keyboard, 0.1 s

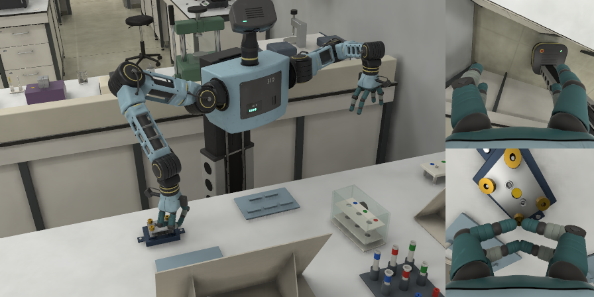R -188 940 1212, 3 100 -1, 38 0 92, 5, tips 19 -11 109, 19 10 109, -19 5 107, -19 -5 106. L 535 777 1733, 0 100 0, -81 0 -59, 112, tips 19 66 131, 19 -66 131, -19 -66 131, -19 66 131. Base. Camera 988, -2 48 88, 100 4 0

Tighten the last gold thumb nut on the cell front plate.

R> a2 s1 e4 x5
